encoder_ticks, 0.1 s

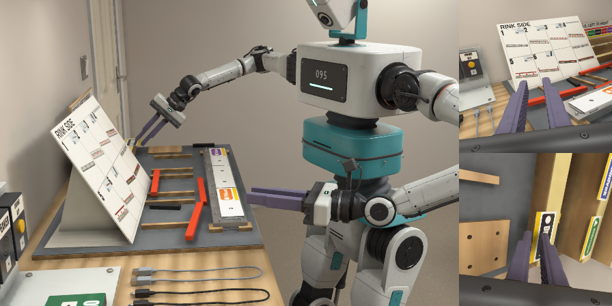R joints 90 101 -104 106 -123 39 -47, 469 -608 61, 65 -25 -72, 67 -26 70, 14. L joints 0 82 -36 119 -133 -28 15, 465 213 130, 70 -72 0, -72 -70 0, 24. Torso joints 400. Base. Camera 972 1128 531, -42 -86 -28, -90 44 -1
3073,3199,861,3252,646,2491,1516,14,2048,2986,1636,3405,534,1733,2216,24,400,0,0,2048

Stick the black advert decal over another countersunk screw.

3075,3192,872,3242,661,2500,1502,14,2048,2986,1636,3405,533,1733,2217,24,400,0,0,2048
